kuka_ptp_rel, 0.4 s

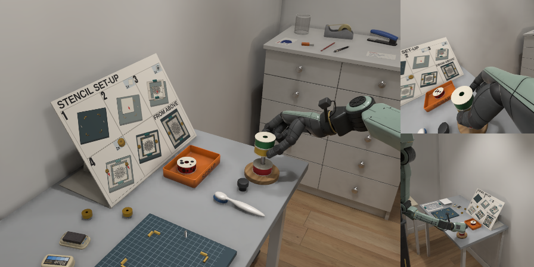R joints 70 -14 92 59 -51 -16, 393 -277 96, 69 33 -64, 43 -90 0, 30, tips 19 23 148, 19 90 150, 8 54 76, -13 52 67. Torso joints 825. Camera 422 639 658, 14 -85 -50, -99 -17 0

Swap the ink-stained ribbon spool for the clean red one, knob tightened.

PTP_REL {A1 0.02, A2 1.67, A3 -7.01, A4 4.07, A5 2.54, A6 -6.21}
GRIP(15.4)
SET_thumb({thumb_x -0.1, thumb_y -8.4, thumb_z 2.0})
SET_index({index_x -1.1, index_y 8.1, index_z 2.0})
